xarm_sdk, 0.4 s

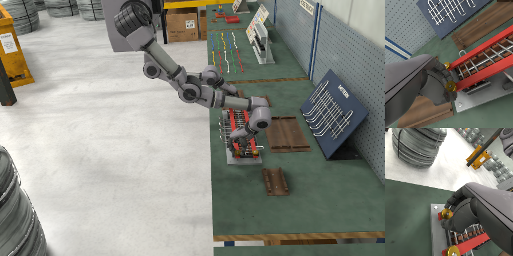R 427 -214 65, 1 0 -100, -84 54 0, 27, tips 15 26 124, 22 68 126, 5 68 125, -11 40 66, -27 37 59. L 418 250 65, 0 -1 -100, -99 -12 0, 26, tips 15 -25 124, 22 -66 126, 5 -67 125, -11 -40 66, -27 -38 59. Base. Camera 341 -1437 955, -8 85 -52, 100 5 -7
right.set_servo_cartesian([426.8, -213.8, 65.0, -179.8, 0.3, -123.0])
right.set_gripper_position(236)
right.move_thumb(14.9, 26.0, 124.0)
right.move_index(22.3, 67.6, 125.6)
right.move_middle(5.0, 67.8, 125.1)
right.move_ring(-11.3, 39.9, 65.8)
right.move_little(-27.0, 37.3, 59.2)
left.set_servo_cartesian([417.9, 250.4, 65.1, -179.9, -0.4, -83.1])
left.set_gripper_position(232)
left.move_thumb(15.2, -25.3, 124.1)
left.move_index(22.2, -66.1, 125.8)
left.move_middle(5.0, -66.9, 125.2)
left.move_ring(-11.3, -40.1, 66.0)
left.move_little(-27.1, -37.7, 59.4)
base.move(0.0, 0.0, 0.0)

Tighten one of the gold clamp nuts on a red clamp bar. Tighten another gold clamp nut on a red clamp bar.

right.set_servo_cartesian([426.3, -214.2, 64.0, -179.7, -0.1, -149.5])
right.set_gripper_position(84)
right.move_thumb(15.8, 34.1, 122.6)
right.move_index(21.9, 61.5, 124.6)
right.move_middle(5.0, 63.2, 124.3)
right.move_ring(-11.3, 39.9, 63.8)
right.move_little(-27.0, 37.3, 57.2)
left.set_servo_cartesian([417.8, 251.1, 63.7, -180.0, 0.1, -109.6])
left.set_gripper_position(78)
left.move_thumb(15.8, -35.3, 122.1)
left.move_index(21.6, -59.3, 124.3)
left.move_middle(5.0, -62.7, 124.0)
left.move_ring(-11.3, -40.1, 63.5)
left.move_little(-27.1, -37.7, 57.3)
